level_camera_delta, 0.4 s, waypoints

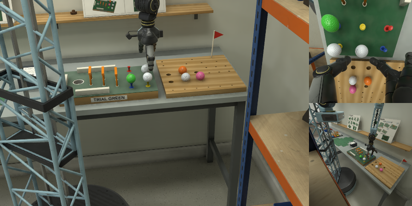R -46 737 1671, 0 100 0, -12 0 99, 53, tips 0 -40 176, 30 123 158, 0 37 178, -30 123 158. Base. Camera 832, -2 50 87, 100 3 0

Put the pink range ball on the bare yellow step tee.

R655497497500500500501t500499500i500502499m500500500r500502499 B500500500
